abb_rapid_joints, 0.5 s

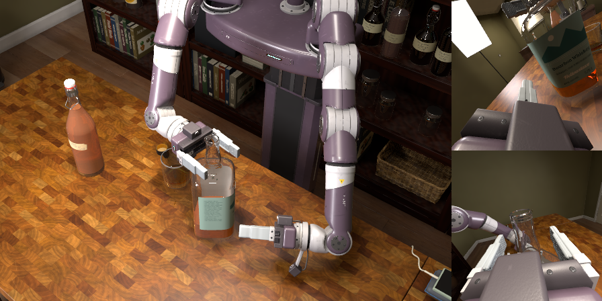R joints -18 70 13 70 -66 -78 24, 535 180 262, 14 99 0, 99 -14 0, 94. L joints 36 111 -1 31 -93 -92 -5, 571 285 115, 53 -85 0, -61 -38 -69, 0. Torso joints 928. Camera 1201 716 1131, -57 -44 -70, -62 79 0
T_ROB_R: MoveAbsJ [-18.4,70.1,13.0,70.0,-66.0,-78.3,24.3], vmax, fine, tool0;
T_ROB_R: g_MoveTo 93.7;
T_ROB_L: MoveAbsJ [36.0,111.4,-1.4,30.8,-93.1,-92.4,-5.1], vmax, fine, tool0;
T_ROB_L: g_MoveTo 0.0;
Set_torso [927.9];

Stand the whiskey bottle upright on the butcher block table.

T_ROB_R: MoveAbsJ [-11.7,65.6,16.3,76.0,-71.6,-82.6,20.8], vmax, fine, tool0;
T_ROB_R: g_MoveTo 94.0;
T_ROB_L: MoveAbsJ [37.3,108.0,0.3,33.8,-94.2,-93.1,-6.4], vmax, fine, tool0;
